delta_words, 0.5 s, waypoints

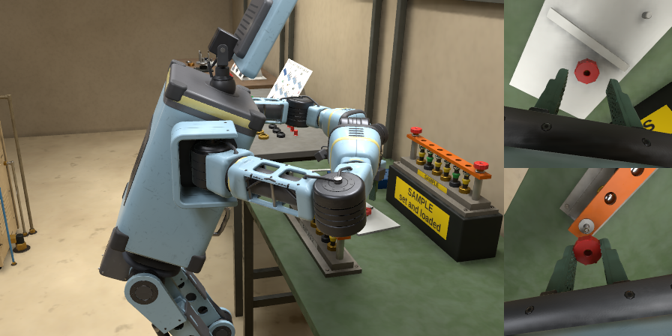R 240 560 1165, 0 100 0, 39 0 92, 31. L 361 667 1476, 0 100 0, 73 0 69, 50. Base. Camera 731, 0 36 93, 100 0 0

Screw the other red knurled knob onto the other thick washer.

R right 0 tipaway 0 close 30 L down 25 near 1 cw 10 B500500500
